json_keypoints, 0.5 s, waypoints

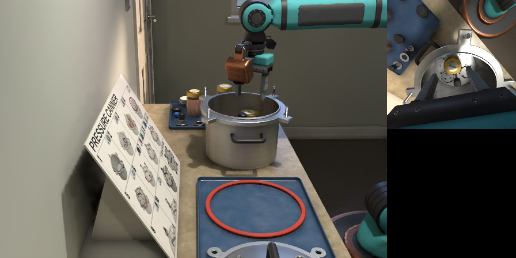R 543 -56 1030, 0 0 -100, -80 61 0, 68. Camera 820 1115 1439, -9 -91 -40, -100 9 0
{"arm": {"points": [542.5, -56.0, 1149.6, 577.5, -82.6, 1029.7, 507.7, -29.6, 1029.5]}}

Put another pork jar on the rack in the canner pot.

{"arm": {"points": [591.2, -141.6, 1192.1, 616.0, -180.3, 1072.1, 567.0, -102.9, 1072.0]}}
